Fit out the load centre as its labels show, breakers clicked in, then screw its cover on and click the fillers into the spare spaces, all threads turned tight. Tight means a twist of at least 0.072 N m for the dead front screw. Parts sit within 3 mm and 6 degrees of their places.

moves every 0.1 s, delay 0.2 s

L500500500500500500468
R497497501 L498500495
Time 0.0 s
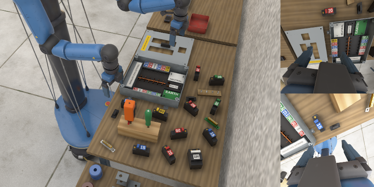C551 R468746455500600500444500417094e396701485 L548726523500600500444500417094e481692559

R493491503 L496500488499500499500
R485491505 L493501478499503498500
R477494508 L490504470498508497500
R468500512 L486507463498512497500
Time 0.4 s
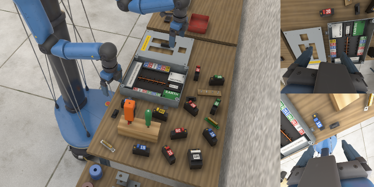C551 R465743456500600500444500417094e393702486 L547726518501600499442500418094e481692557

R462508514 L482511459498515497500
R460513515 L480513458498517497500
R461514515 L479514460498518498500
R466512513 L479515463499518498500
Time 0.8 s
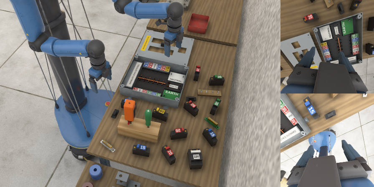C551 R449746462500600500444500417094e377702492 L540731500505600496426501433064e477692552

R472508511 L478516465499518499500
R480506508 L477516467499518499500
R487507505 L476516468500518499500
R493506502 L474516469500518499500
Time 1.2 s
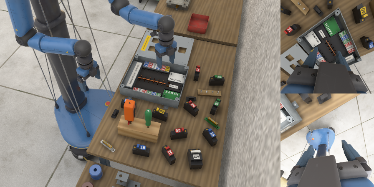C551 R437750466500600500444500417094e364700498 L530738484506600493410503456062e473691547

L473515470500518499500
R500500500 L471516472500518500500
L469515473501517500500
L467514474502517500500
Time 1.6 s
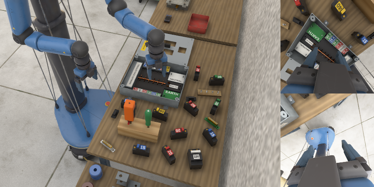C551 R435752467500600500444500417094e362699499 L518746471505600493402504483062e470690541

L465514474502518501500
L463513475502518501500
L461511476502517501500
L462510480502514501500
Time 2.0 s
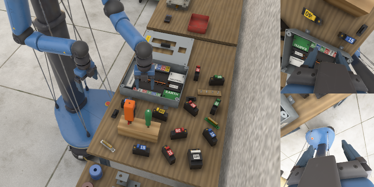C551 R435752467500600500444500417094e362699499 L502752459503600495401503511062e466687533

L467507483502511501500
L475506489503507502500
L484506493502503501500
L491505497501501501500
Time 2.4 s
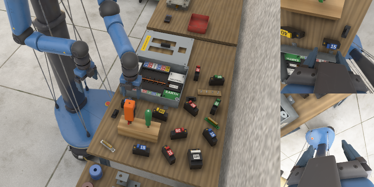C551 R435752467500600500444500417094e362699499 L488756451501600499404501528062e462683526

hold
hold
L500500500
L498506500
L497512500
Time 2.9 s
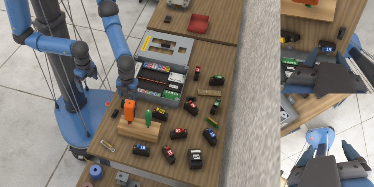C551 R435752467500600500444500417094e362699499 L485757450500600500404500529062e462682525

L498517500
L499518500
L500515500
L500511500499500499460
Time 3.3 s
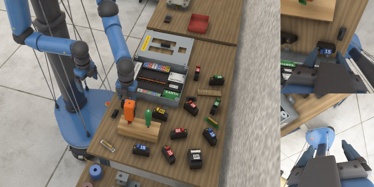C551 R435752467500600500444500417094e362699499 L485763450500600500404500529062e462681523

L500506500499500499460
L500503500500500500460
L500502501500500500460
L500502501500500500460
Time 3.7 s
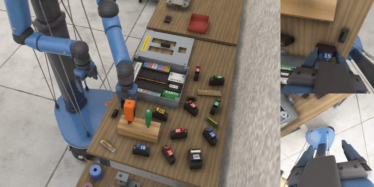C551 R435752467500600500444500417094e362699499 L485767450500600500404500529048e463679521

L500502501500500500490
L500502501500500500490
L500502501500500500490
hold
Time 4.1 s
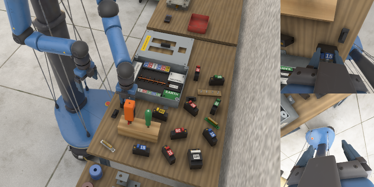C551 R435752467500600500444500417094e362699499 L485767450500600500404500529043e462680522

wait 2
L500494501500498500500
L501484502500495500500
L502473504500489500500
L503467510500483500500
L506464520500477500500
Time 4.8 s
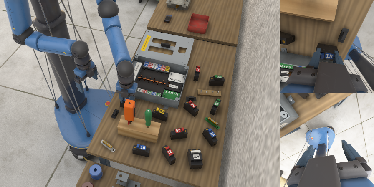C551 R435752467500600500444500417094e362699499 L485763451500600500403500523043e461683526

L510464530501472500500
L513471537501469500500
L515479541500468500500
L515487544500468501500
